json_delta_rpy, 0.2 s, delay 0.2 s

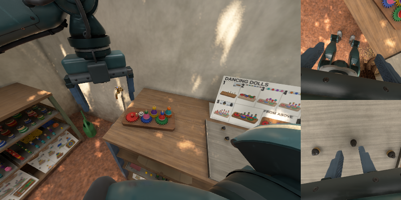R 56 -676 79, 0 0 -100, -56 -83 0, 34. L 352 -14 377, 0 0 -100, 0 -100 0, 110. Base. Camera 109 -33 550, 72 -30 -62, -39 -92 0

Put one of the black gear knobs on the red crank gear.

{"right": {"position": {"x": -0.6, "y": -0.9, "z": -16.4}}}
